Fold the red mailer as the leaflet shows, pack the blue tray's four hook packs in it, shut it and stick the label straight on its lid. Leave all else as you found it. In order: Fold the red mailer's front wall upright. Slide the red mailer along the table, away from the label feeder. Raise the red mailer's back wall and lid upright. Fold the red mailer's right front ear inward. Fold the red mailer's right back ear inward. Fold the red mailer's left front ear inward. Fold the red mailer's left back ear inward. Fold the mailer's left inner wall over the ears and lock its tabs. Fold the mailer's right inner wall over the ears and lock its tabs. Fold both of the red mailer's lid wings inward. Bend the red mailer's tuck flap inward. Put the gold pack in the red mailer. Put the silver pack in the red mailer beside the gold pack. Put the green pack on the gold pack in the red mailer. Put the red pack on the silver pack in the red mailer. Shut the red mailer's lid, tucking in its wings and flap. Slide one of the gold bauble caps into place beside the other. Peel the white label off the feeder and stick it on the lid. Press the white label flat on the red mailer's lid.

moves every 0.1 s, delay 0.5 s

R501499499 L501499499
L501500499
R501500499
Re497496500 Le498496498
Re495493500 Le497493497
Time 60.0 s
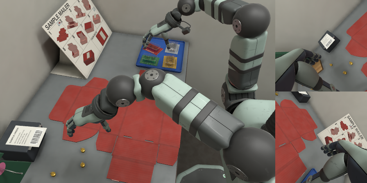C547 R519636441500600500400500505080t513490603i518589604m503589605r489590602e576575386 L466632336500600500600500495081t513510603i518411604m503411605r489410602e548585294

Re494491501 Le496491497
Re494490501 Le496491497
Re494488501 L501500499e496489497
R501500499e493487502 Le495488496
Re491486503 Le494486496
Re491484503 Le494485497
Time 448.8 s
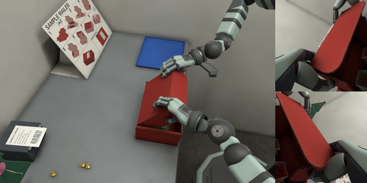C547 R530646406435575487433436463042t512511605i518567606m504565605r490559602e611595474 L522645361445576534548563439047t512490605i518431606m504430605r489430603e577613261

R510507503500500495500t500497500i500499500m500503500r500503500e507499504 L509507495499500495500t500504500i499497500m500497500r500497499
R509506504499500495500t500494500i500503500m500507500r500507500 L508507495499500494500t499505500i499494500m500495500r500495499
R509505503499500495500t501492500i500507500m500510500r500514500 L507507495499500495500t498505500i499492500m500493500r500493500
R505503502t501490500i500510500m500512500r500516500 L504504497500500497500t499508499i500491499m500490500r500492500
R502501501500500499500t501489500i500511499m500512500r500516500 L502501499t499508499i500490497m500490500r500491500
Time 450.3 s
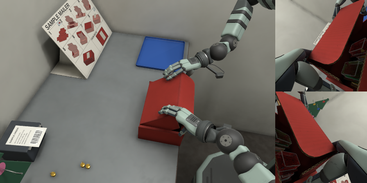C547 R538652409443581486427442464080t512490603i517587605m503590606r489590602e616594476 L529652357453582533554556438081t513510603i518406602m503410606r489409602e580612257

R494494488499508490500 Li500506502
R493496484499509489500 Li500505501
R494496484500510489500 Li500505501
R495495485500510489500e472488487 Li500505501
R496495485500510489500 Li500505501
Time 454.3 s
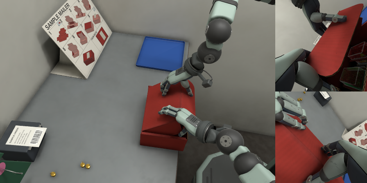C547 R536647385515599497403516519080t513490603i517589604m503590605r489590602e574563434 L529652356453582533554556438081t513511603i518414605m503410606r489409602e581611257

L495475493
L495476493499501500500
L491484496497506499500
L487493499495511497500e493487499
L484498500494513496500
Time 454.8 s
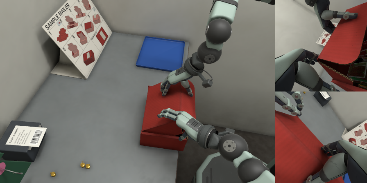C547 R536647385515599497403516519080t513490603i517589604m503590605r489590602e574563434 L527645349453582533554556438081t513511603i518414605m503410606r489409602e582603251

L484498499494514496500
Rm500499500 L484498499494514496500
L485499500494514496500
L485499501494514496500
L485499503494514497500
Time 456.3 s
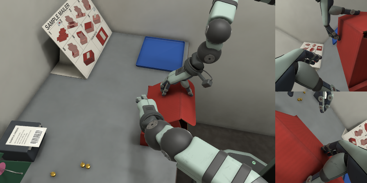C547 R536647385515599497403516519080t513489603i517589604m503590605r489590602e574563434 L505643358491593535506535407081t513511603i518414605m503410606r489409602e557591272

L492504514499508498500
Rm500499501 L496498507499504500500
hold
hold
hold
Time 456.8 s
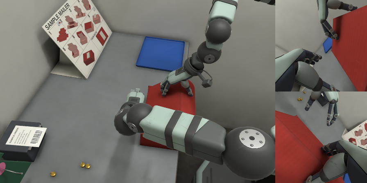C547 R536647385515599497403516519080t513489603i517589604m503590605r489590602e574563434 L499650370506594534484535408081t513511603i518414605m503410606r489409602e548587304

hold
hold
L504500500
hold
hold
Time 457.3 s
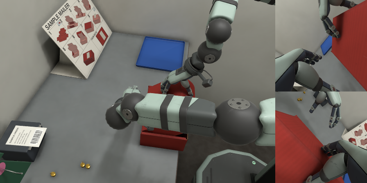C547 R536647385515599497403516519080t513489603i517589604m503590606r489590602e574563434 L498649372508594533481534408081t513511603i518414605m503410606r489409602e548587312

Rm501498500 L503499500
hold
hold
R501499500
Rm500499500e500501499 Le500503502
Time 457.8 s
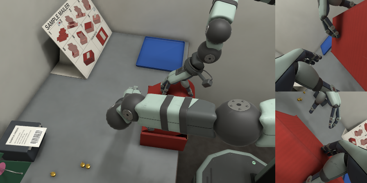C547 R536647385515599497403516519080t513489603i517589604m503590606r489590602e574563434 L498650372508594533481534408081t513511603i518414605m503410606r489409602e548587311

hold
Re501504500 Le499504500
hold
R502499500e501505501 L503498500e499505498
Re502506501 Le499505497
Re502507501 Le499507497
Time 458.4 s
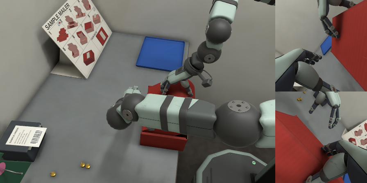C547 R535647385515599497403516520080t513489603i517589604m504589605r489590602e574563434 L498650372508594533481534408081t513511603i518414605m503410606r489409602e548588311

R501499500e502506501 Le499507498
Re502507501 Le499508498
Re503508501 Le499509498
Re503508501 Le499509499
Re503509501 L502498500e499509499
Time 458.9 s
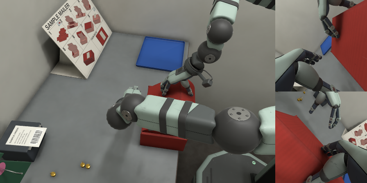C547 R536647385515599497403516519080t513489603i517589604m504590605r489590602e575565434 L498649372507594533481534408081t513511603i518414605m503410606r489409602e547590308

Re504509501 Le500510500
Rm499500500e504510500 Le500511500
Re504511500 Le500511500
Re504511500 Le500510501
Re504511500 Le500510502
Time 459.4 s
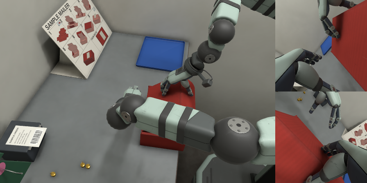C547 R536647385515599497403516519080t513489603i517589604m504589605r489590602e577569435 L498649372507594533481534408081t513511603i518414605m503410606r489409602e547594305

Re504510500 Le500510503
Rm500499501e504510499 Le500510503
Re504510499 Le501510503
Re504511499 Le501510504
Rm501499500e504511499 Le501510504
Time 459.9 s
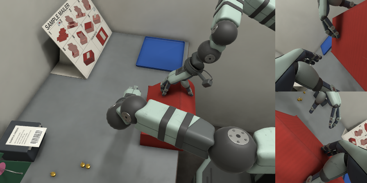C547 R536647385515599497403516519080t513489603i517589604m503590605r489590602e579574435 L498649372507594533481534408081t513511603i518414605m503410606r489409602e547600303

Re504511498 Le501510505
Re505512498 Le501510506
Re505512498 Le502510506
Re506511497 L502500500e502510507
Re506509497 Le502510507
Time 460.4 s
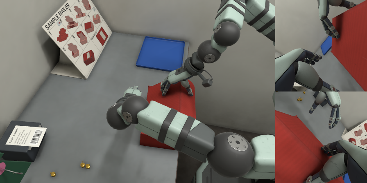C547 R536647385515599497403516520080t513489603i517589604m503590606r489590602e582579435 L498649372507594533481534408081t513511603i518414605m503410606r489409602e547604303

Re505507497 Le502508506
Re504506497 Le501507506
Rm500499500e503505497 Le501506506
R501501500e502505498 Le501506505
Re502505498 L502500500e501505505
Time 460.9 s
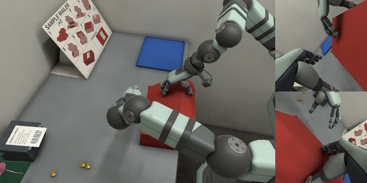C547 R536647385515599497403516519080t513489603i517589604m504590605r489590602e586584434 L498649372507594533481534408081t513511603i518414605m503410606r489409602e548610305

hold
hold
Re500503499 Le500503503
L502501500
hold
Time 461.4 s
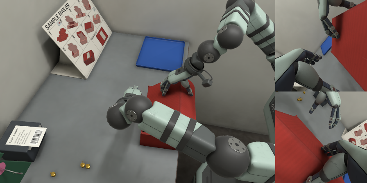C547 R535647385515599497403516520080t513489603i517589604m504590605r489590602e588587433 L498649372507594533481534408081t513511603i518414605m503410606r489409602e549612306

hold
hold
L499513505499501499500
Rm499499501 L496527509499501497500
L496533511498502496500
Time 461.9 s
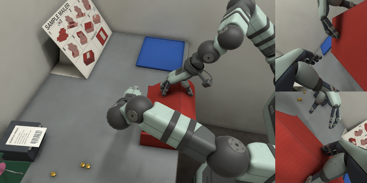C547 R535647385515599497403516519080t513489603i517589604m504590605r489590602e589587432 L498649372507594533481534408081t513511603i518414605m503410606r489409602e550613306

L497532510498502496500
Rm500499500 L500528507498501497500
L503526504498501497500
L503524503498501497500e501520516
L503523504499501497500
L503514503
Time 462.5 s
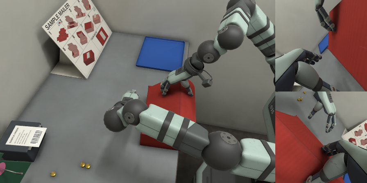C547 R535647385515599497403516519080t513489603i517589604m503589606r489590602e589587432 L496660376513594531480533408081t513511603i518414605m503410606r489409602e549620316

hold
hold
hold
hold
L502499499
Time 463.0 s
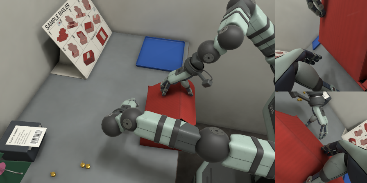C547 R535647385515599497403516519080t513489603i517589604m503590605r489590602e589587432 L497674378519594528480531407081t513511603i518414605m503410606r489409602e549629323

L501499499
hold
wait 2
R499501500 L503499499
R496502501500500501500e500498497
R494502501t500502501
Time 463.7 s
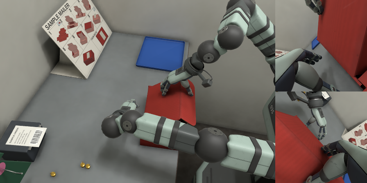C547 R535647385515599497403516519080t513489603i517589604m503590605r489590602e589587432 L496674378519594528480531407081t513511603i518414605m503410606r489409602e549629323

R493502502e500498496
R493502501500501501500m500501500
R494502500501501502500t500504501e500497495
R495502501
R495502501500500502500e501498497
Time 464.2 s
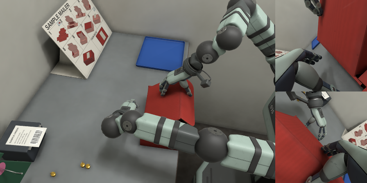C547 R534647385515599497403515519080t513488603i517589604m503589605r489590602e589586432 L496674378519594528480531407081t513511603i518414605m503410606r489409602e549629323

R496502501500500504500t501503501
R497501500501500505500e503496498
R498501501501500506500
R499502501501500507500e504496499
R499503501501500507500t500503501
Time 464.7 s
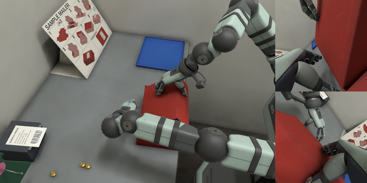C547 R530648386512599497403513520080t512489603i517589604m503590605r489590602e590585430 L496674378519594528480531407081t513511603i518414605m503410606r489409602e549629323

R499502500501500506500e503496497
R498501500501500506500
R499501500502500507500e503495496
R499501500502500507500t500504501 Li501495499
R499501500501500506500 Li501495498
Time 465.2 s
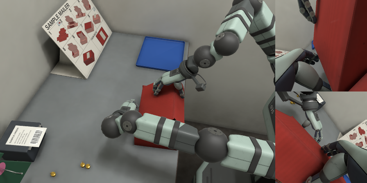C547 R528650386502600499402502520080t513490603i517589604m503590605r489590602e592583430 L496674378519594528480531407081t513511603i517414605m503410606r489409602e549629323

R499501500501500506500t500505501 Li501495498
R499501500501500506500 Li501496499
R499501500 Lt499500500
Rt501505501
Li501500500
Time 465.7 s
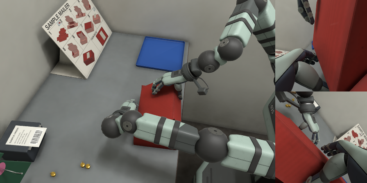C547 R527650386490600502403490520080t513489603i517589604m503590605r489590602e594580428 L496674378519594528481531407081t513511603i517412604m503410606r489409602e549629323

Rt501506502 Li501500500
Rt501505501
Rt501505501 Li501500500
Rt501504501
Rt501503500 Li501500500
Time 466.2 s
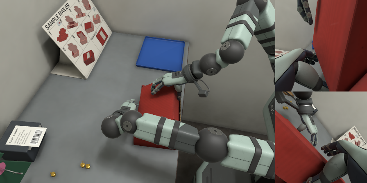C547 R526650386486599503403485520080t513491603i517589604m503590605r489590602e594580428 L496674378519594528481531407081t513511603i517409604m503410606r489409602e549629323

Rt501502500
R501500500 Li501500500
hold
hold
hold
hold
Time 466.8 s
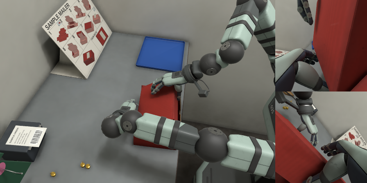C547 R526650386486599503403485520080t513492603i517589604m503590605r489590602e594580428 L496674378519594528481531407081t512511603i517410604m503410606r489409602e549629323

hold
hold
hold
hold
Li502499500
hold
hold
hold
hold
Li501500500
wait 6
Li501501500
hold
hold
Rt500502500
hold
hold
hold
Li501500500
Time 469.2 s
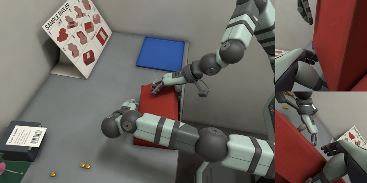C547 R526650386486599503403485520080t513492603i517589604m503590605r489590602e594580428 L496674378519594528481531407081t512511603i518411604m503410606r489409602e549629323

hold
hold
Li501501500
Li501503501
Li501504501
Li501505502
Li501505502
Li501506502
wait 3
Li500502500
Rt501502501
hold
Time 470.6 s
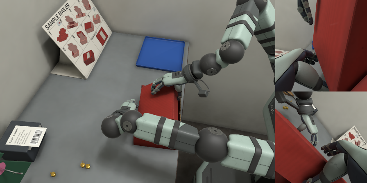C547 R526650386486599503403485520080t513492603i517589604m503590605r489590602e594580428 L496674378519594528481531407081t512511603i518418606m503410606r489409602e549629323

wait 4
Li501501500
R501500500500500501500
R502503499501500502500 Li501502501
R503505499501500503500
R504506499501500504500
R504507500500500504500
R503507500500500503500 Li501500500
R503507500t500502500
R503507500501500501500 Li500499499
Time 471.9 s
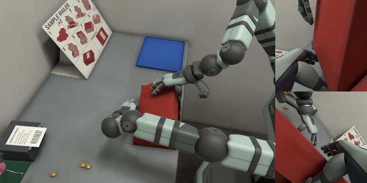C547 R526651386483599504403483520080t513491603i517589604m503590605r489590602e594580427 L496674378519594528481531407081t512511603i518420606m503410606r489409602e549629323

R502507500t500502500 Li500498499
R502508499500500501500t500503501
R502508499t499503501m500498500
R502508500 Li501500500
R502508500i501499500m501497500
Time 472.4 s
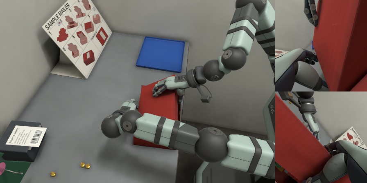C547 R528655386479598504404478520080t514492603i517589604m503591605r489590602e593581426 L496674378519594528481531407081t512511603i518420606m503410606r489409602e549629323

hold
Rt500502500m501497501
hold
Li501501500
Rt500503501
